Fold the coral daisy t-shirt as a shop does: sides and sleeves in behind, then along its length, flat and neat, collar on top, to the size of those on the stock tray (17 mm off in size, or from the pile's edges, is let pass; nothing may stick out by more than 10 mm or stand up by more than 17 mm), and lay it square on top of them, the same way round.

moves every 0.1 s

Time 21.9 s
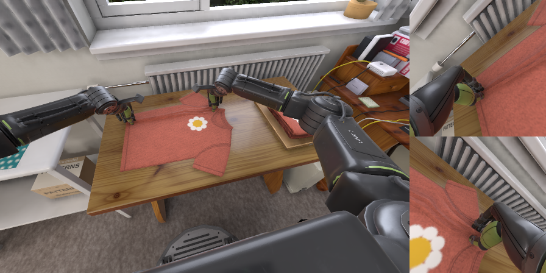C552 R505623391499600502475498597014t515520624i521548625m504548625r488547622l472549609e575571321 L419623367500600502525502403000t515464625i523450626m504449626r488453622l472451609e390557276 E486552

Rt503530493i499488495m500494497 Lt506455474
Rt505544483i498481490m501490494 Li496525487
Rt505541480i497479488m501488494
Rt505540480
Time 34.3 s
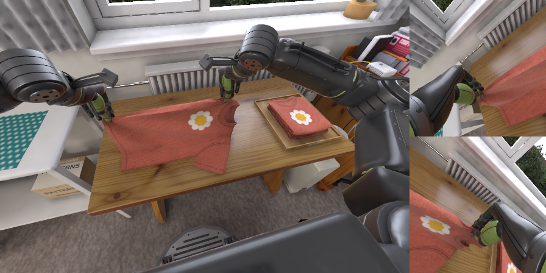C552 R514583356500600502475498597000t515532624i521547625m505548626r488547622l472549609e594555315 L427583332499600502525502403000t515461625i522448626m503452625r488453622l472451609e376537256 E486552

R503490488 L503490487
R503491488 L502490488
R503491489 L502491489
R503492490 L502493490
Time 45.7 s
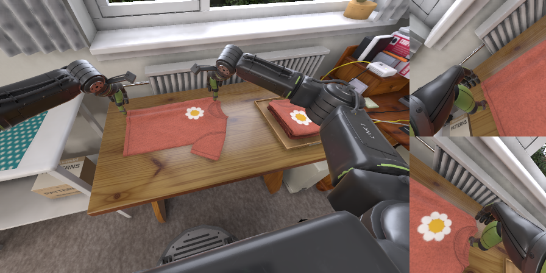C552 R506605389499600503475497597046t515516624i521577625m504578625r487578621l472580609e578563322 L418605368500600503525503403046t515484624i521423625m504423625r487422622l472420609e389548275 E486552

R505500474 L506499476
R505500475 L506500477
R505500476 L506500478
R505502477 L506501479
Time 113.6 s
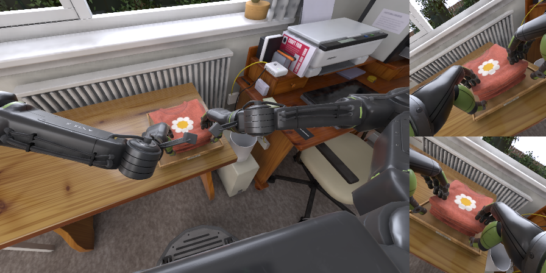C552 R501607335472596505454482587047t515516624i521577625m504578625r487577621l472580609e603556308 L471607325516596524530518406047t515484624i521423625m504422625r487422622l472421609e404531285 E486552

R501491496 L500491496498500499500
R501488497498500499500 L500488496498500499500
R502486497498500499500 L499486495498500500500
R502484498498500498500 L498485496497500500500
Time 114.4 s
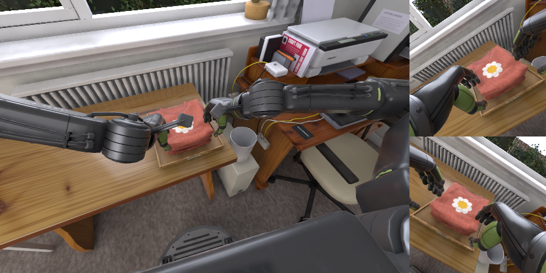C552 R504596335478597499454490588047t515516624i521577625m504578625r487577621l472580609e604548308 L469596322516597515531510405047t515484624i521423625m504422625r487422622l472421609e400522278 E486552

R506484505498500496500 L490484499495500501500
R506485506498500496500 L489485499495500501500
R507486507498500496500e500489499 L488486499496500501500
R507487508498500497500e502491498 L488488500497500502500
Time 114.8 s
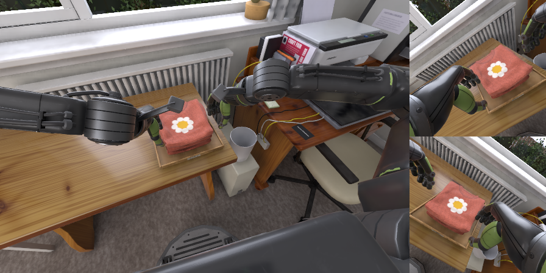C552 R507590338484599496453496588047t515516624i521577625m504578625r487577621l472580609e604544307 L465590322515598509531504405047t515484624i521423625m504422625r487422622l472421609e396518273 E486552

R507489508498500497500e500493499 L488490501497500501500
R506491507e500495499 L489492501497500501500
R504493505499500498500 L491493500498500501500
R503496503 L495496500
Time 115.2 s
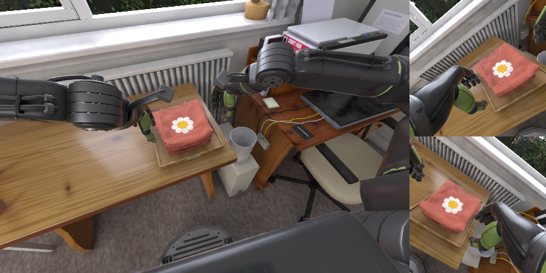C552 R510587341487599493453500588047t515516624i521577625m504578625r487577621l472580609e604542307 L460587322513599505531501405047t515484624i521423625m504422625r487422622l472421609e393516269 E486552

hold
R500499499 L500499499
hold
hold
hold
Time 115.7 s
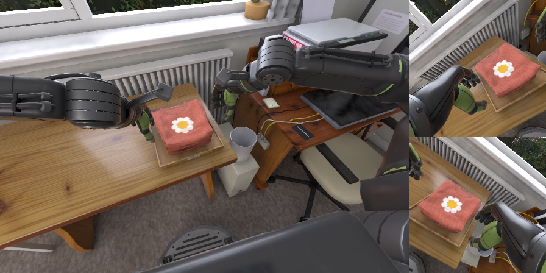C552 R511586342488599493453500588047t515516624i521577625m504578625r487577621l472580609e604542307 L460587323513599505531501405047t515484624i521423625m504422625r487422622l472421609e393516269 E486552

R498499502501497500500t500504500i500499500m500499500r500498500l500498500
R496499505501494499500t501513499i500494500m500497500
R495499507501493499500t500505500i500498500m500498500r500499500
R495499509502491499500t501513498i500493499m500495499
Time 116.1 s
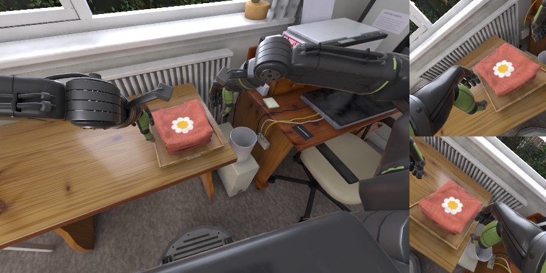C552 R509587345489599493445500584035t515524624i521574625m504575625r487576621l472578609e603542308 L460587323513599505531501405047t515484624i521423625m504422625r487422622l472421609e393516269 E486552

R494499510502490499500t499494501i500502500m500499500
R494499511502489499500m500501500
R493499511502488498500
R492499512502487498500
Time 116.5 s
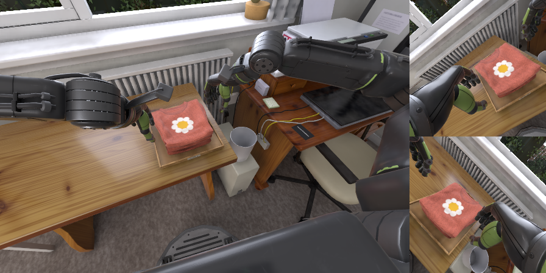C552 R507587349492600494433499574041t514519625i521575625m504575625r487576621l472578609e600542310 L460587323513599505531501405047t515484624i521423625m504422625r487422622l472421609e393516269 E486552

R492499513502486499500
R491499513503485499500
R491500514503485498500
R491500514503485498500
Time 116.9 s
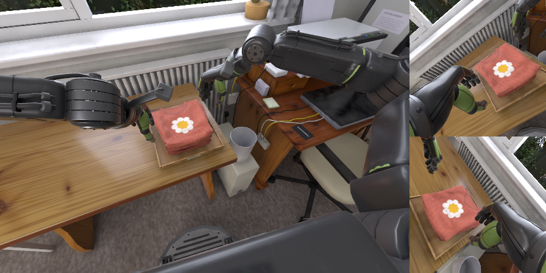C552 R503587356496600496417499555042t514519625i521575625m504576625r487576621l472578609e596543314 L460587323513599505531501405047t515484624i521423625m504422625r487422622l472421609e393516269 E486552

R491499514503484498500e486500509
R491500514503484498500e485500509
R491500514502484498500 Le501497499
R490501514502484499500
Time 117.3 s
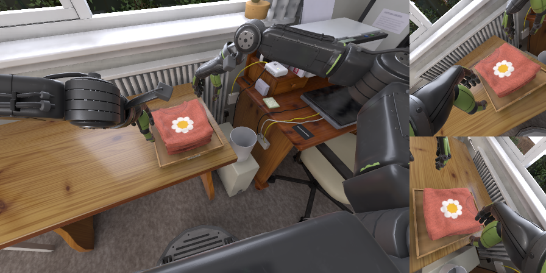C552 R499587362499600499407500536042t514518625i521575625m504576625r487576621l472578609e589544318 L460586322513599505531501405047t515484624i521423625m504422625r487422622l472421609e393516268 E486552

R491502514502484499500
R491503513501484499500
R491505512500485500500
R492506512500486500500
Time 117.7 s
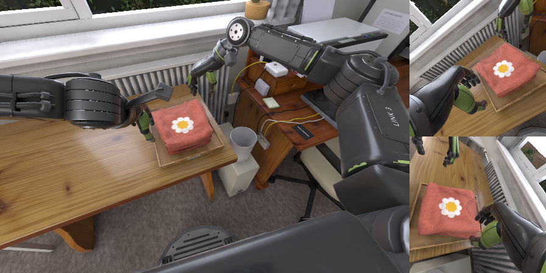C552 R495590369500600499401500510042t514518625i521575625m504576625r487576621l472578609e579547322 L460586322513599505531501405047t515484624i521423625m504422625r487422622l472421609e394515268 E486552

R492507512501486500500
R492506511501487500500
R493507510501488500500
R493506509501488500500
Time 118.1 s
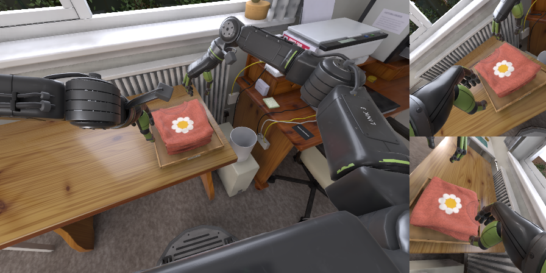C552 R492593374500600500400500493042t514518625i521575625m504576625r487576621l472578609e569550326 L460586322513599505531501405047t515484624i521423625m504422625r487422622l472421609e394515268 E486552

R494507508500490499500
R494506507500491500500
R495505506501492500500
R496503504501494500500
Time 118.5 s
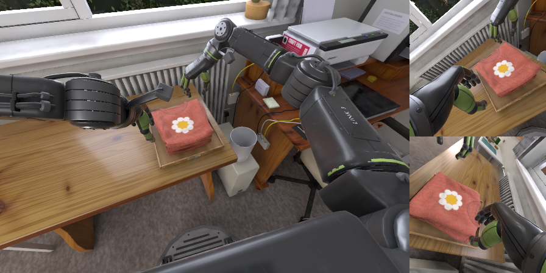C552 R489596377500600500403500477042t514518625i521575625m504576625r487576621l472578609e558552327 L460586322513599505531501405047t515484624i521423625m504422625r487422622l472421609e394515268 E486552

R498501501500497500500
hold
R500499499
hold
R500500499
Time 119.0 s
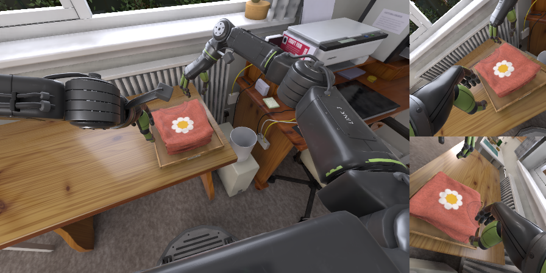C552 R488596378500600500403500476042t514518625i521575625m504576625r487576621l472578609e556552327 L460586322513599505531501405047t515484624i521423625m504422625r487422622l472421609e394515268 E486552

R500503499500499500500
R500506499
R500509499500498500500
R500511498
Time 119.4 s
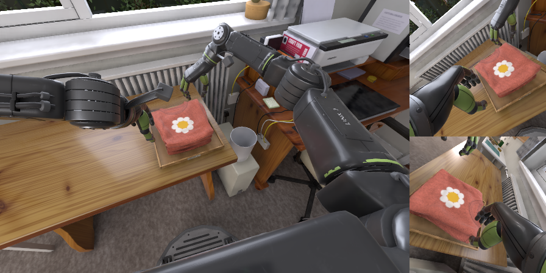C552 R488599378500600500404500474042t514518625i521575625m504576625r487576621l472578609e555554327 L460586322513599505531501405047t515484624i521423625m504422625r487422622l472421609e394515268 E486552

R499513498500498500500
R499514499501498500500
R499514499501498500500
R500512498500498500500
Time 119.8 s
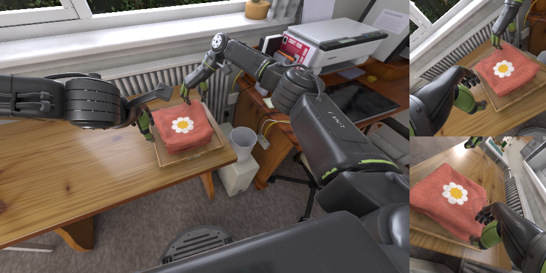C552 R488606378500600500404500471042t514518625i521575625m504576625r487576621l472578609e553557327 L460586322513599505531501405047t515484624i521423625m504422625r487422622l472421609e394515268 E486552

R500510498500498500500e494502501
R500508499500498500500
hold
R500501498
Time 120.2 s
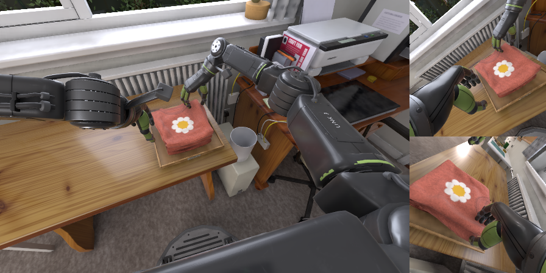C552 R488610378500600500405500468042t514518625i521575625m504576625r487576621l472578609e552558327 L460586322513599505531501405047t515484624i521423625m504422625r487422622l472421609e394515268 E486552

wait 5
R501499499
hold
hold
hold
Rt501506500i500496500m500495500r500495500l500494500
hold
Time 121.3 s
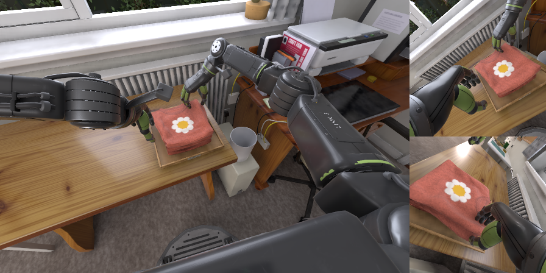C552 R488610377500600500405500469040t515520625i521575625m504574625r487575621l472576609e552558327 L460586322513599505531501405047t515484624i521423625m504422625r487422622l472421609e394515268 E486552

Rt500506500i500496500m500495500r500495500l501494500
Rt500505500i500496500m500495500r500495500l501495500
Rt500505500i500496500m500495500r500495500l500495500
Rt500505500i500495500m500495500r500495500l500495500
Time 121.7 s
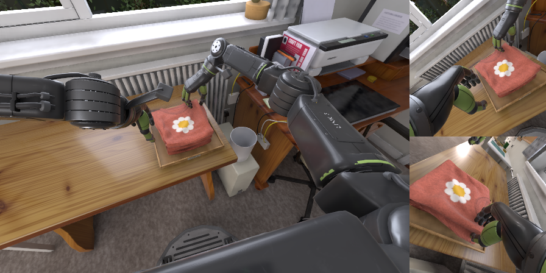C552 R488610377500600500405500469026t515527625i521569625m504567625r487568621l473569609e552558327 L460586322513599505531501405047t515484624i521423625m504422625r487422622l472421609e394515268 E486552

Rt500505500i500495500m500495500r500495500l500495500
Rt500505500i500495500m500495500r500495500l500495500
Rt500505500i500495500m500495500r500495500l500495500
Rt500505500i500495500m500495500r500495500l500495500
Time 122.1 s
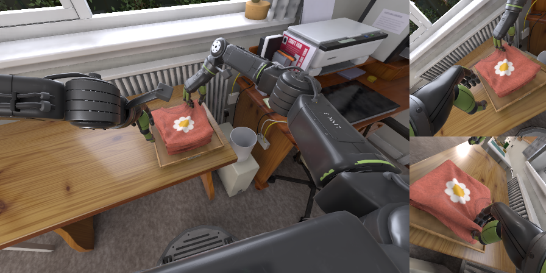C552 R488610377500600500405500469014t515533625i521563625m504561625r487561621l472562609e552558327 L460586322513599505531501405047t515484624i521423625m504422625r487422622l472421609e394515268 E486552

Rt500505500i500495500m500495500r500495500l500495500
Rt500505500i500495500m500495500r500495500l500495500
Rt500506500i500494500m500495500r500495500l500495500
Rt499506500i500494500m500494500r500495500l500495500
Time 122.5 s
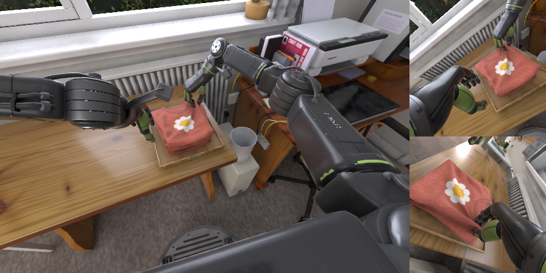C552 R488610377500600500405500469004t516538625i521558626m504556626r487555622l472556609e552558327 L460586322513599505531501405047t515484624i521423625m504422625r487422622l472421609e394515268 E486552

Rt499508499i500493499m500494499r500495500l500495500
Rt500509499i500492499m500493499r500495500l501495500
Rt500504499i500492499m500493499r500495500
Rt500515495i499491497m501493497
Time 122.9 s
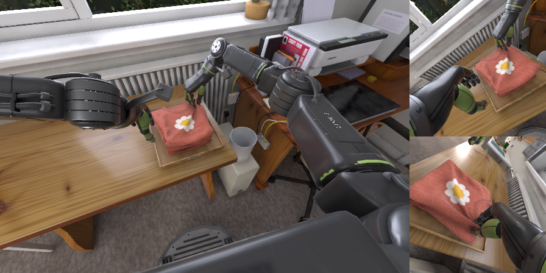C552 R488610377500600500405500469001t516537627i521555627m503552627r487549622l473550609e552558327 L460586322513599505531501405047t515484624i521423625m504422625r487422622l472421609e394515268 E486552

Rt502534487i498482493m501489495l500499500
Rt505549475i497474488m502486492
Rt506552471i498471486m502484491
hold
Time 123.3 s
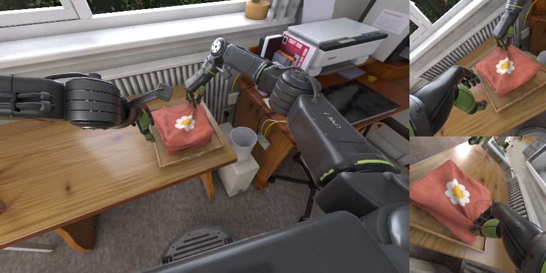C552 R488610377500600500405500469000t515540626i522555627m501551627r487547622l472549609e552558327 L460586322513599505531501405047t515484624i521423625m504422625r487422622l472421609e394515268 E486552

hold
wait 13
R501495499
R502491498
R502488497
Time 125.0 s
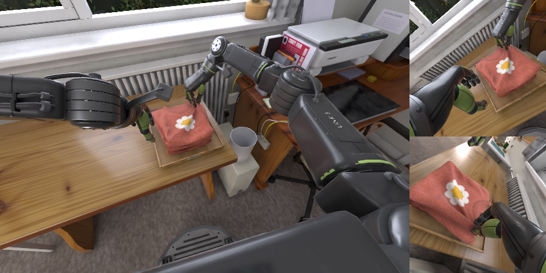C552 R488608377500600500405500469000t515540626i522555627m502551627r487547622l472549609e553558327 L460586322513599505531501405047t515484624i521423625m504422625r487422622l472421609e394515268 E486552

R502487497
R502486496500501500500
R502485495500502500500t506550472
R503485495500503500500
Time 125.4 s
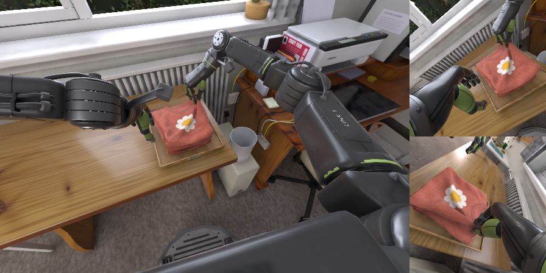C552 R489603376500600500405500470000t515540626i522555627m502551627r487547622l472549609e556555327 L460586322513599505531501405047t515484624i521423625m504422625r487422622l472421609e394515268 E486552

R503485495500504500500
R503486495500503500500
R502487495500503500500
R502488495500503500500
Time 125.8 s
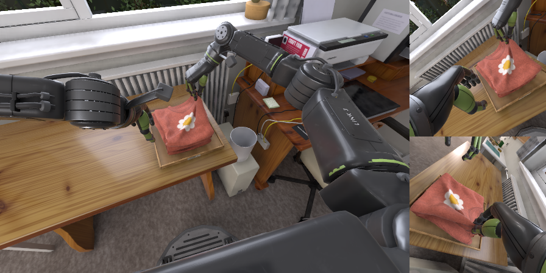C552 R490597374500600500403500475000t515540626i522555627m502551627r487547622l472549609e561553327 L460586322513599505531501405047t515484624i521423625m504422625r487422622l472421609e394515268 E486552

R502489495500503500500
R502492495500502500500
R501494496500502500500
R500496497
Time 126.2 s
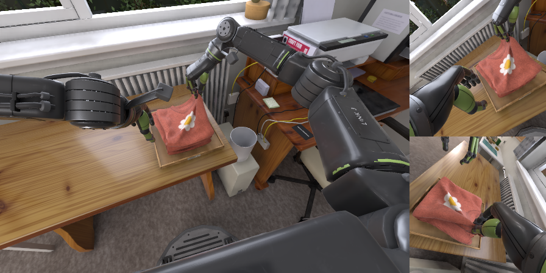C552 R491594373500600500402500479000t515540626i522555627m502551627r487547622l472549609e564552326 L460586322513599505531501405047t515484624i521423625m504422625r487422622l472421609e394515268 E486552

hold
hold
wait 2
R501495496500501500500e504495500 L498497502500502500500t500504500i500495500m500496500r500495500l500495500
R502492493500502500500 L496495505500504501500
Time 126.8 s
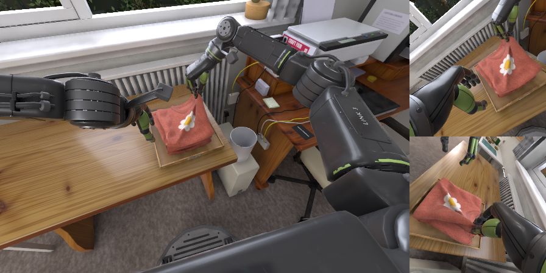C552 R491593372500600500402500479000t515540626i522555627m502551627r487547622l472549609e565551326 L460586323513599505529500404049t515485624i521422625m504421625r487421622l472419609e393516268 E486552

R503489491500503500500 L495494507501506502500
R503488489500504500500 L494493509501507502500i500499500
R503485488500505500500 L494492511501508501500
R503485488500505500500 L494492511501509501500
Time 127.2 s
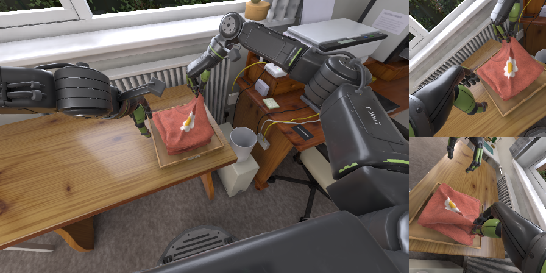C552 R492589368500600500401500485000t515540626i522555627m502551627r487547622l472549609e571549325 L457584327511599504519502402055t515488624i521418625m504419625r487418622l472416609e391516266 E486552

R503485487500505500500 L494493512501509502500
R503484486500505500500 L494493513501510502500
R504485485500506500500 L495494513501511502500
R504486485500506501500e516490493 L494495514502511502500
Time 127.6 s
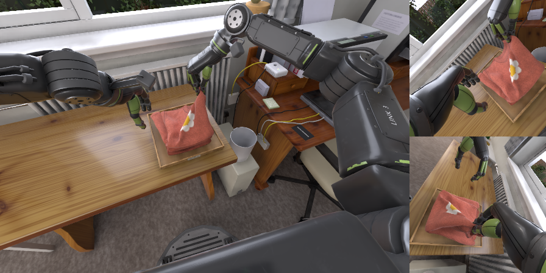C552 R494582363500600500400500494000t515540626i522555627m502551627r487547622l472549609e578546323 L454582333509600504504504400055t515488624i521418625m504419625r487417622l472416609e389518264 E486552

R504488485499506501500e515491493 L494496516502511502500
R505489485499507500500 L495498517502510502500
R505491486500506500500 L499499519501510502500
R506494486500505500500 L502500522501511501500e506504510
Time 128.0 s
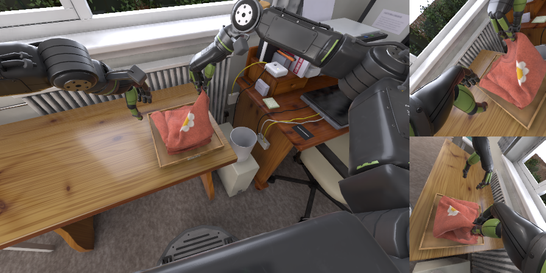C552 R496578357500600500400500503000t515541626i522555627m502551627r487547622l472549609e584542320 L452581341506600505487506401055t515488624i521418625m504419625r487417622l472416609e388520266 E486552

R506495485500505501500 L505500524502511501500
R505495485500505501500 L508500525502511501500
R506495485500505501500 L511500525502511501500
R506495485500505501500 L512500525502511501500
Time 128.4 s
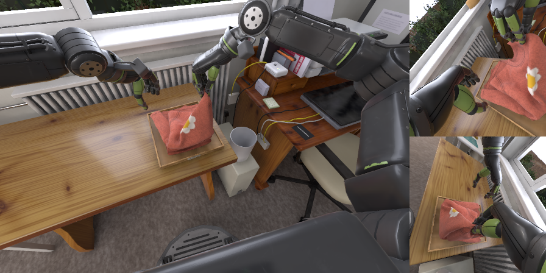C552 R498576350498600500401498511000t515541626i522555627m502551627r487547622l472549609e590541317 L455581353506600507471508405055t515488624i521418625m504419625r487417622l472416609e393523272 E486552

R505496485500505501500 L514500524502511501500
R505496486500505501500 L516500522502511501500
R505496486500504502500 L517501518502511500500
R505496486500504502500 L517501515502510500500
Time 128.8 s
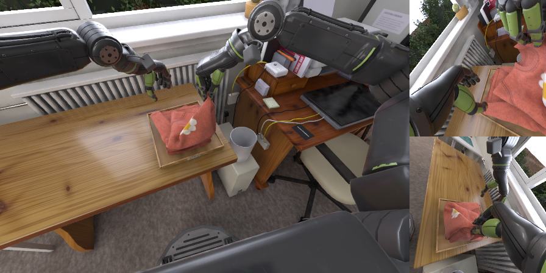C552 R501575345496600501402496518000t515541626i522555627m502551627r487547622l472549609e596541313 L462582363505600508455510411055t515488624i521418625m504419625r487417622l472416609e399528280 E486552

R505496486500505501500 L517502513502509500500
R505497487501505501500 L517503511501507500500e516508513
R504498488500504501500 L517505510501506499500e516507512
R505497488500504501500 L518507509501507499500
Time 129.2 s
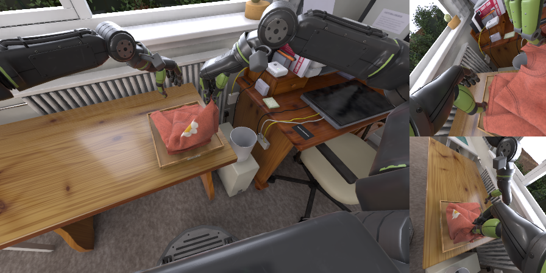C552 R503574339494600502403494525000t515541626i522554627m502551627r487547622l472549609e600541310 L469583369506599509445511417055t515488624i521418625m504419625r487417622l472416609e406532286 E486552

R504497489500504500500 L519509509501507499500
R504498489500504500500e507495493 L518510509501506499500
R503498490500504501500 L517510509501505499500
R503498491500504501500 L517509508501505499500
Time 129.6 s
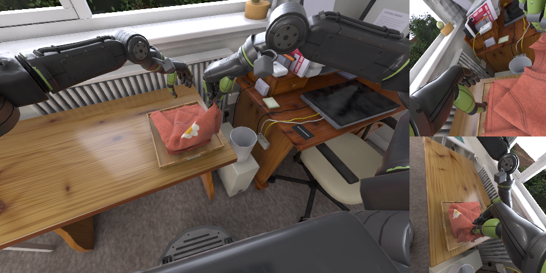C552 R505573336494600502405494530000t514541626i522554627m502551627r487547622l472549609e604539307 L476587373508599509438512422055t515488624i521418625m504419625r487417622l472416609e413538291 E486552

R503498491500504501500 L517510506501505500500
R503498492500503501500 L516510506501505500500
R503498493500503500500 L515509506501504499500
R502499494501503500500 L514508505501504499500
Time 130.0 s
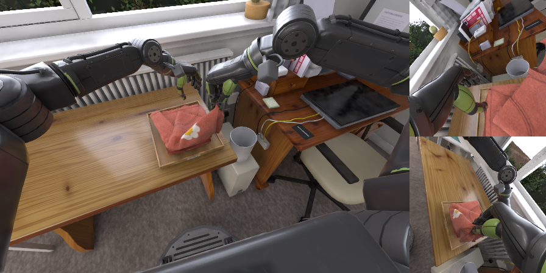C552 R507573332492600503407492536000t514541626i522554627m502551627r487547622l472549609e606540304 L485592377509599509432513428055t515488624i521418625m504419625r487417622l472416609e420544295 E486552

R501499495 L511506504501503499500
R501499495500501500500 L509505502501502499500
R501499497500501500500 L506503500500502500500
R500499498 L502500499500501500500
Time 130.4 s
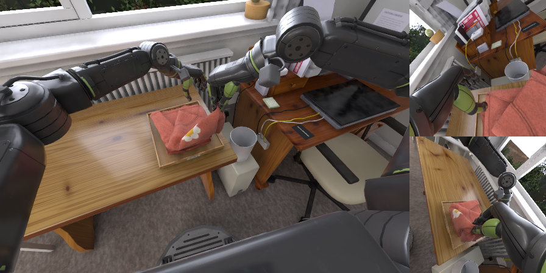C552 R508573331492600504408491538000t514541626i522554627m502551627r487547622l472549609e607540303 L489595379510599509429514431055t515488624i521418625m504419625r487417622l472416609e424547296 E486552

L499498499
hold
hold
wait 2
R498499499
